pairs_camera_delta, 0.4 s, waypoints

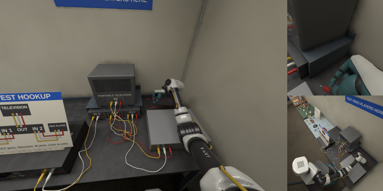R 87 52 776, -35 87 35, -55 -50 67, 0, tips 17 40 123, 17 51 123, 7 45 64, -10 42 57, -22 41 51. Base. Head -21 32. Camera 629, 2 -81 -58

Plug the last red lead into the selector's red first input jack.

position x=+1 y=+9 z=-12 rotation rx=+0.4 ry=-1.8 rz=-1.9 thumb thumb_x=-2 thumb_y=-1 thumb_z=+2 index index_x=-1 index_y=+1 index_z=+2 middle middle_x=-1 middle_y=-1 middle_z=+10 ring ring_x=+0 ring_y=-2 ring_z=+9 little little_x=+1 little_y=-2 little_z=+9 | base forward=+0 left=+0 turn_left=+0.0
